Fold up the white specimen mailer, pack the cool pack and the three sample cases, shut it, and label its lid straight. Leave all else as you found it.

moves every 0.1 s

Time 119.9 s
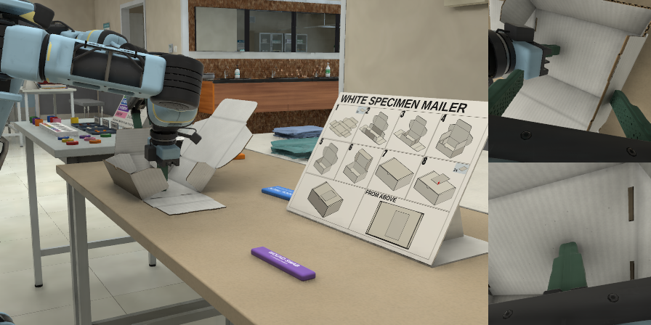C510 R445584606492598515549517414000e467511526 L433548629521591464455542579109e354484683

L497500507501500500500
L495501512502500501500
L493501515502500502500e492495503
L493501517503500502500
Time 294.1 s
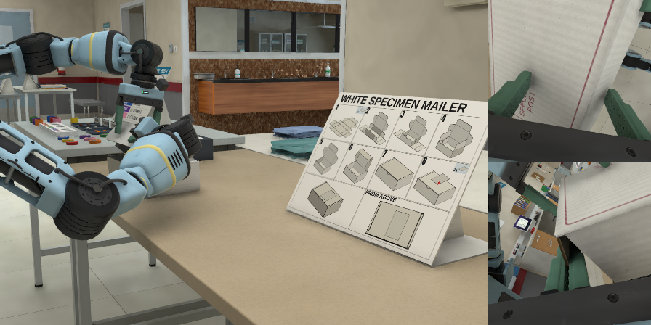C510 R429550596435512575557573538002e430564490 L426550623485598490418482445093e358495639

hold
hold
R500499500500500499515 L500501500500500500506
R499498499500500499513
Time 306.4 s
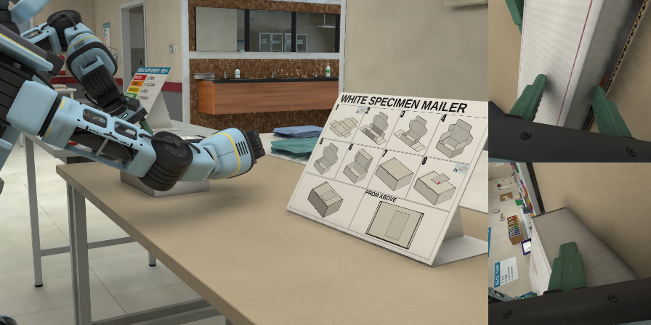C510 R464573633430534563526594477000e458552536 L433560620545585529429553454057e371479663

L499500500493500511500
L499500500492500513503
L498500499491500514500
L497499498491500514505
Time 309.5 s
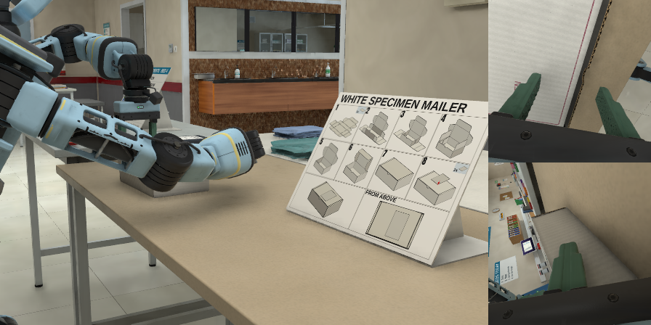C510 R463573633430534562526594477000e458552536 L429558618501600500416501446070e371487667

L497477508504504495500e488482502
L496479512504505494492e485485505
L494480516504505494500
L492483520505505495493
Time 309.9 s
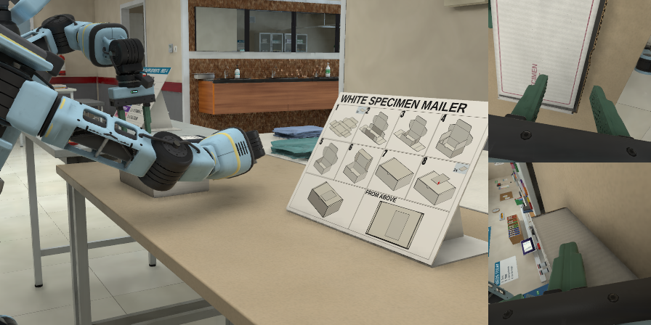C510 R463573633430534562526594477000e458552536 L427548623509599506413511452054e364480670

L491483524505505494500
L489484527505505494492
L488485529504505495500
L490489524503504496496e476504515
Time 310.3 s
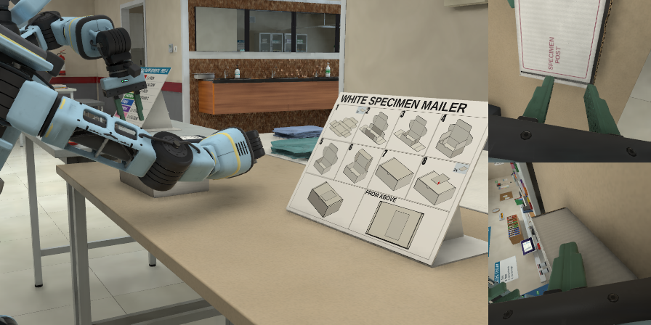C510 R463573633430534562526594477000e458552536 L422541634519598512411522460039e352478676

L492493517503502497500
L496497509
L499499503
hold
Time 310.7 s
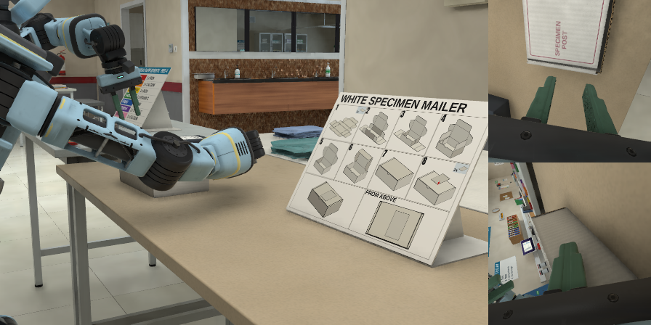C510 R463573633430534562526594477000e458552536 L420539639521597514411525462035e347479679

hold
L500501500
L500502499498500499500
L502504496495498499500
L503505494492496498500
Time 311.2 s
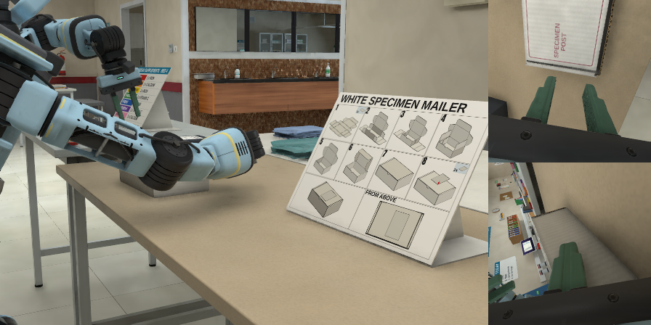C510 R463573633430534562526594477000e458552536 L420540638522597511412525460035e347480680

L505507492488495498500e496507505
L506509490485493497500e495508506
L508509488482491497500e494511507
L509508487479489496500e493514508
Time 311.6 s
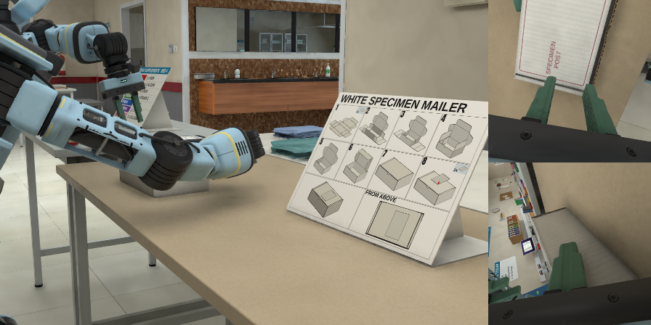C510 R463573633430534562526594477000e458552536 L422543635525597496417520449035e345484682

L512506487476487496500e491517510
L514503488474485495500e490518510
L516502491472482495500e488521511
L519499495470480495500e487522511
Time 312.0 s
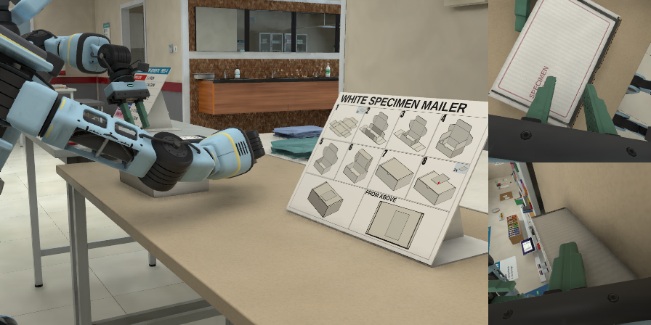C510 R463573633430534562526594477000e458552536 L429545629538585464434498425035e341492687

L521496501469478495500e485522510
L522494509468476495500e484522509
L523494517468474496500e482523509
L523493527468472495500e482522507
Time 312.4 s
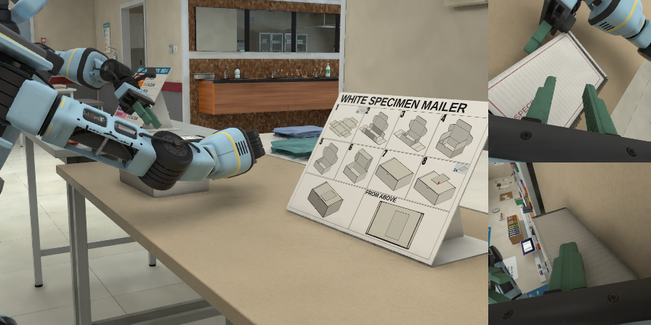C510 R463572633430534562526594477000e458552536 L439543633561559447463462415035e334501691

L521495536468471495500e480522507
L518495546469470495500
L513499554471470495500
L508505560472470495500
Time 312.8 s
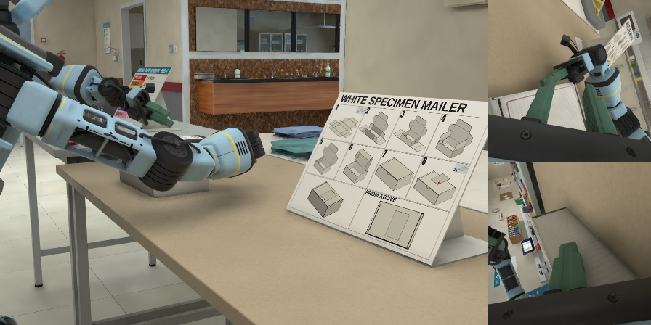C510 R463573633430534562526594477000e458552536 L446542652586530459494426433035e325511693

L502507565474469495500
L495511567476469495500
L488514567479471495500
L483517565481472496500
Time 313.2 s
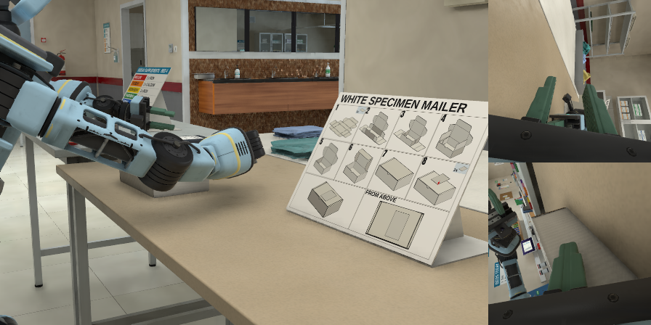C510 R463573633430534562526594477000e458552536 L444546682599514495511406466035e316518693

L479518562484473496500e484506499
L475518556487476496500e485505499
L474517549489478496500e486506499
L474516542490480497500e488506498
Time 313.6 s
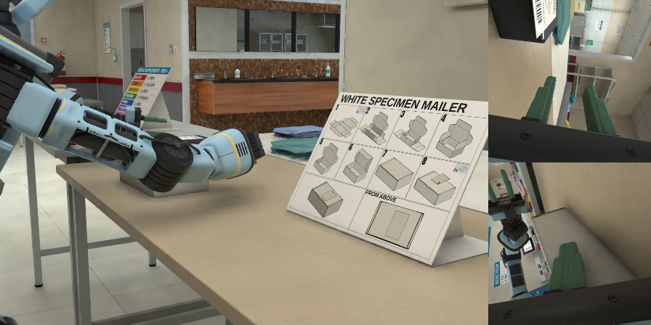C510 R463573633430534562526594477000e458553536 L433554707595510529513401493035e309521693

L477512534492484497500e490503498
L480511527495487498500e493502499
L485509519497491499500
L490504511498494499500
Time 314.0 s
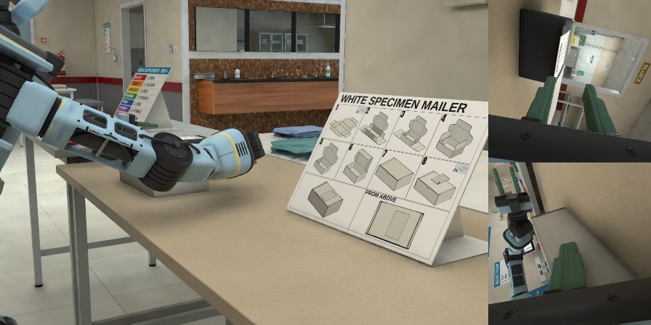C510 R463573633430534562526594477000e458552536 L424559719588511547510401504035e305522692

L495502505
hold
hold
R501500500 L501500500500500500503
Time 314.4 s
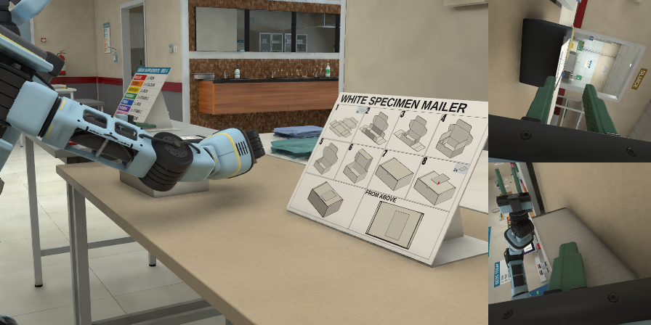C510 R463573633430534562526594477000e458552536 L423560720586511549509401505035e305523692

R507496497 L502501500
R513492495 L503504501500500499493
R515488494500499497500 L504506502501500498500
R515486495499496493500 L505507502501500498492
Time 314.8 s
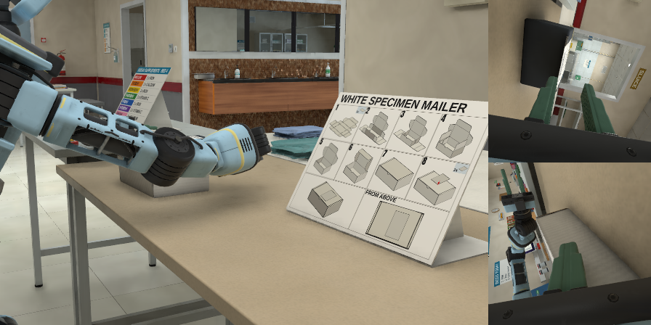C510 R468569631430535562528593478000e459549536 L424561721587509549508400505031e306524692

R513485495499494490500 L507507502
R510484497499493487500 L507507504501500499500
R509485497499492486500 L507506504501500498500
R508485498498492485500 L507505503501500498496
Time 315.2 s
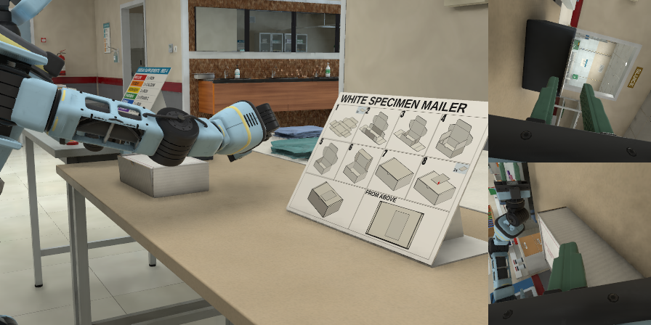C510 R473563630432549554546586481000e461538541 L427564722587506549505400503029e310526692

R508486498498492485500 L507503504
R506486499499492486500 L507501504501500499500
R505488499499492486500 L508501504
R505491500498492486500 L508501504500500499496
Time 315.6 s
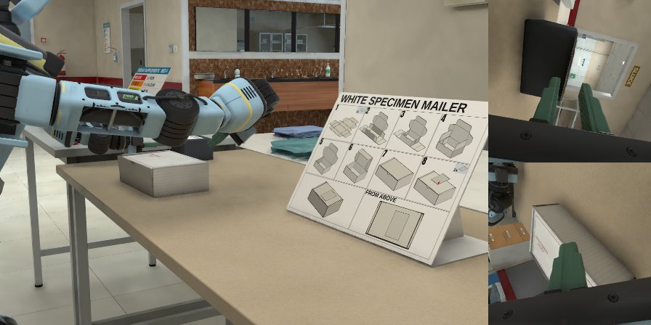C510 R476557629438564545566574486000e461529545 L430565724587504549504400502025e314528692

R505492501498492486500 L509501504
R504493501499492486500 L509501505e511499500
R505494501499492486500 L509501505
R505494501499492486500 L509501505501500499497
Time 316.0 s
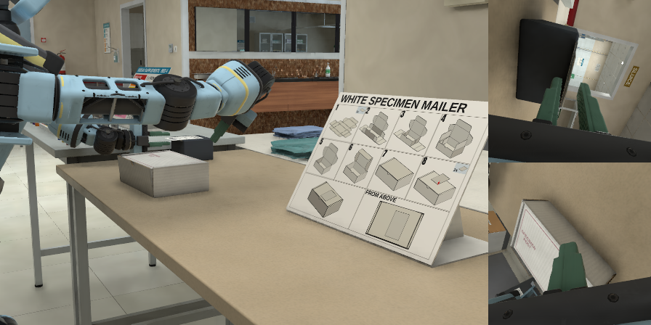C510 R478553630449577537582557494000e460521549 L435565726587504549503400502021e318528692

R504495501499493486500 L506501505
R505494501499492486500 L504500503
R505494500499492486500 L502500502
R504494501498492486500 L501500501
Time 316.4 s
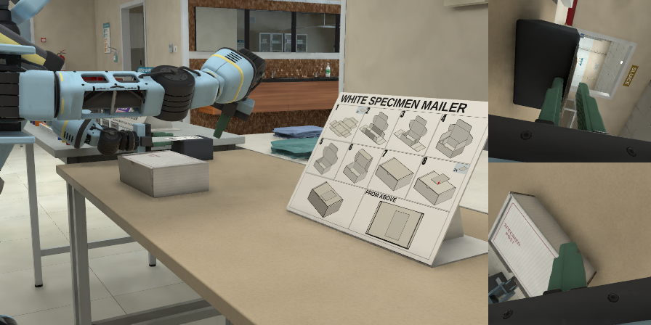C510 R480551630462588530592538504000e460517550 L437566728587502549502400501018e321529692

R505495502498493486500
R504494503499493486500
R504495502499492486500
R504495502499492486500
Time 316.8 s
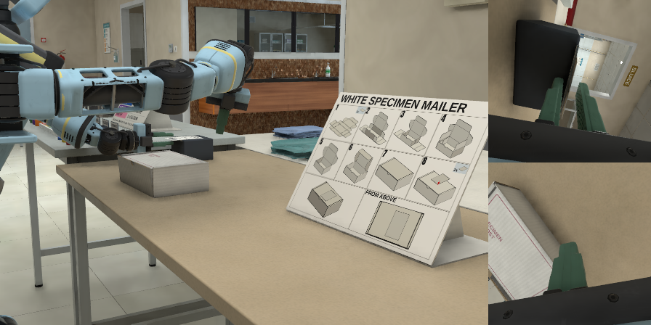C510 R482548631479595525597518515000e459514550 L437566728587503549502400501018e321529692

R503495503499492486500e501491497
R503496503499492486500
R503496503499492486500
R502496504499492486500
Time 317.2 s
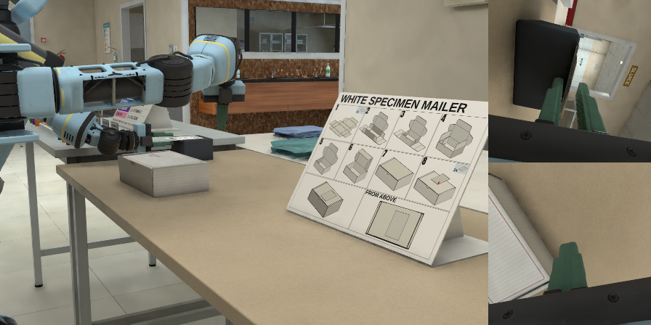C510 R484547632497598522596497527000e460511549 L437566728587503549502400501018e321529692

R502496504499492486500
R502496505499492486500
R502496505499493486500
R501496505499493486500
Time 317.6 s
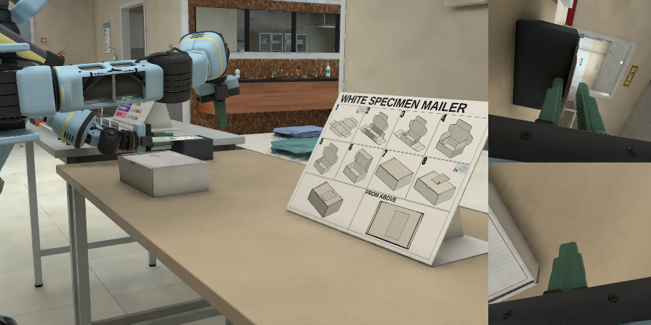C510 R485545634516596521589477538000e460509549 L437566728587503549502400501018e321529692

R500497505499492486500
R500498505499492486500
R500499505499494489500
R500500504499496492500
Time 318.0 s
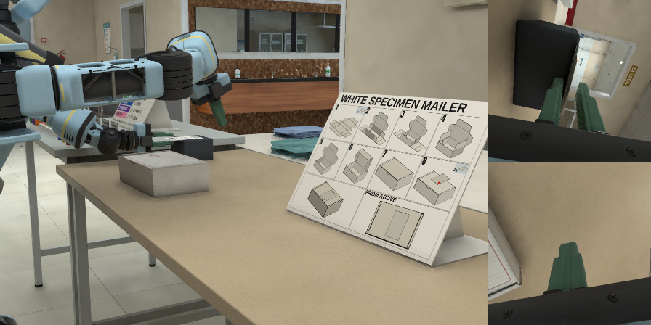C510 R485544637532592523578460548000e460508548 L437566728587503549502400501018e321529692

R500500503
R500500501500499499500
hold
hold
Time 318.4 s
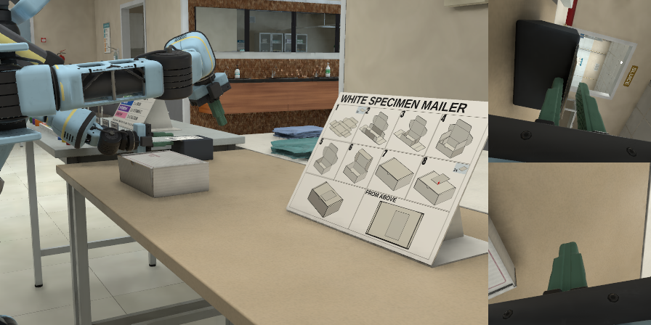C510 R485544637535591523576458550000e460508549 L437566728587503549502400501018e321529692

L500500500500500500496
hold
L500500500500500500496
hold
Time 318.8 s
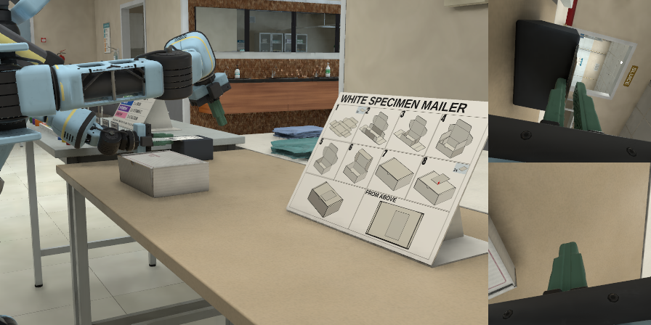C510 R485544637535591523576458550000e460508549 L437566728587503549502400501012e321529692

L500500500500500500497
hold
L500500500500500500497
hold
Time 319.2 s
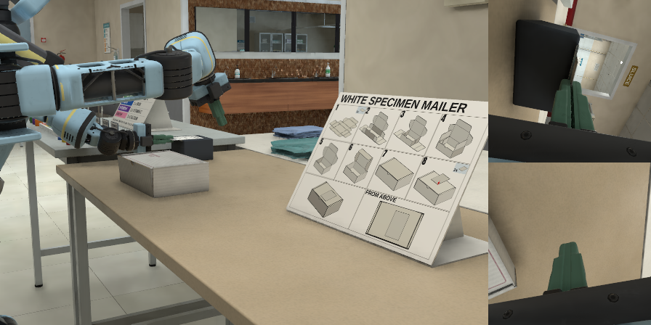C510 R485544637535591523576458550000e460508549 L437566728587502549502400501000e321529692

hold
hold
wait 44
L500498500498500503500
L500496500496500507500
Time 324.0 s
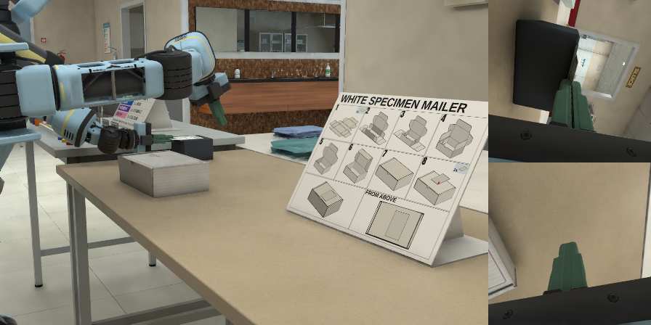C510 R485544637535591523576458550000e460508549 L437565728587506549505400503000e320529692

L501494501496500509500
L501492501495500509500
L502490501494500509500
L503490501494500510500
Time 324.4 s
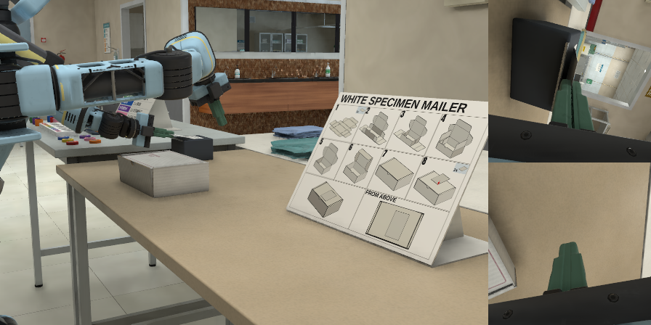C510 R485544637535591523576458550000e460508549 L437562728585522548519403511000e320521693

L503489501495500510500
L503488500496500508500
L502489500497500506500
L501491501497500505500
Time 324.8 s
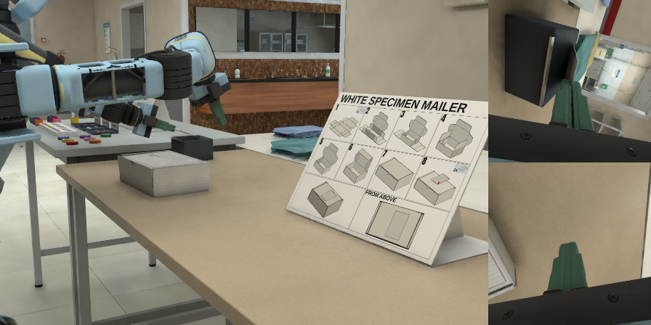C510 R485544637535591523576458550000e460508549 L438557728582534546530406517000e322510693

L501494501
hold
hold
L500496501
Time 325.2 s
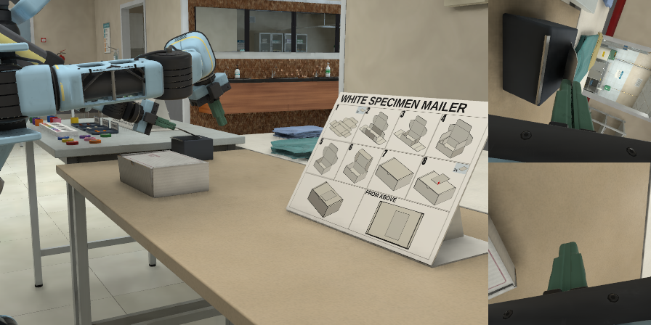C510 R485544637535591523576458550000e460508549 L438555729581536546531407518000e323507693

L501490501
L501485501
L500481500501500499500
L496479498502500497500
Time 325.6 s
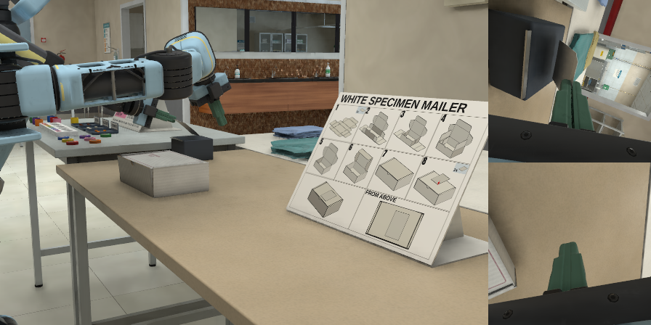C510 R485544637535591523576458550000e460508549 L439548729582534546530406517000e322504692

L491480495502499495500
L491484493502499495500
L493489491503500496500
L495492487502500497500
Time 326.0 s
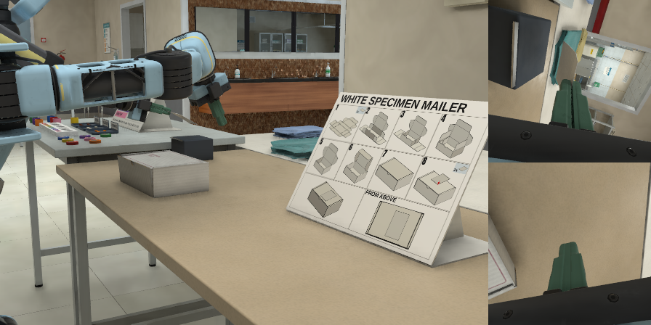C510 R484544637535591523576458550000e460508549 L435542726583528548524404514000e316505693

L498493484502499497500
L501495480502499497500
L503497476502500497500
L503499479501500497500
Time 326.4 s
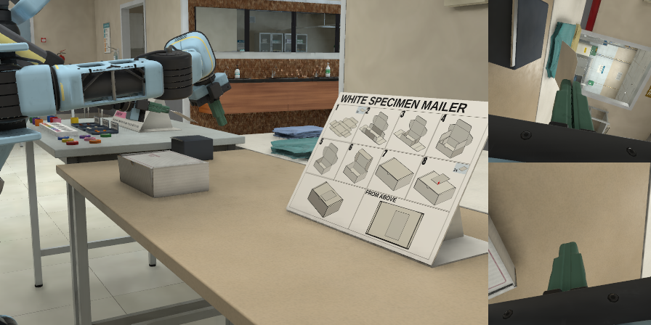C510 R485544637535591523576458550000e460508549 L435540716584522549519403511000e315506693

L502499484
L501500491500500499500
hold
hold
hold
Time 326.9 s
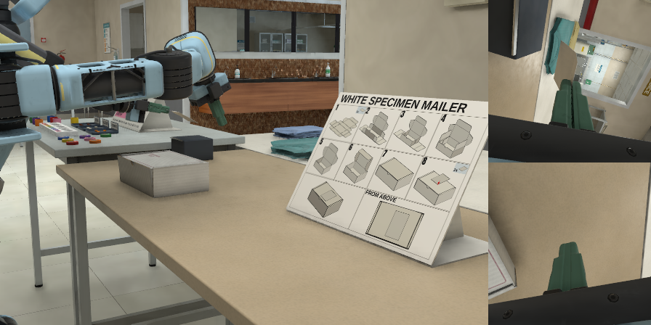C510 R485544637535591523576458550000e460508549 L436540712584521549518402511000e316507693

R497500498499500501500 L499500493
R495501496 L497501485500499501500
R492500494499500502500 L496501476
R491500493498500503500 L496500471499500501500
